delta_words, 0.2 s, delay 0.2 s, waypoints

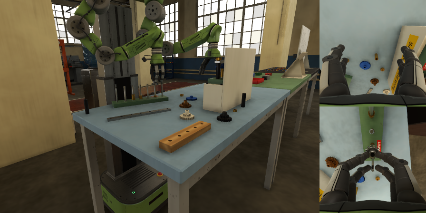R -18 130 1061, 0 100 0, -41 0 91, 14, tips 18 -15 147, 18 15 147, -18 13 146, -18 -12 146. L 332 106 1144, 0 100 0, 72 0 -69, 126, tips 18 74 147, 18 -74 147, -18 -74 147, -18 74 147. Base. Camera 1118, -1 27 96, 100 3 0

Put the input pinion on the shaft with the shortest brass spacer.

R down 25 tipaway 0 close 14t500502499i500497499m500499500r500501500 L right 0 B501500500
